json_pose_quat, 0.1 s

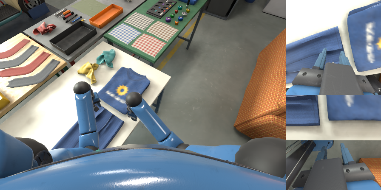R 359 40 911, 2 -1 -100, 92 -39 2, 47. L 426 307 894, 1 4 -100, 45 -89 -3, 43. Base. Head 0 62. Camera 95 0 1666, 47 0 -88, 0 -100 0
{"right": {"position": [0.359, 0.040, 0.911], "rotation": [0.008, 0.835, 0.551, 0.007], "gripper": 0.047}, "left": {"position": [0.426, 0.307, 0.894], "rotation": [0.019, -0.972, -0.233, -0.010], "gripper": 0.043}, "base": [0.000, 0.000, 0.000], "head": [0.000, 1.078]}

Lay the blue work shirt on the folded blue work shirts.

{"right": {"position": [0.355, 0.062, 0.903], "rotation": [0.002, 0.847, 0.532, 0.005], "gripper": 0.043}, "left": {"position": [0.434, 0.315, 0.891], "rotation": [0.010, -0.955, -0.296, -0.006], "gripper": 0.046}}
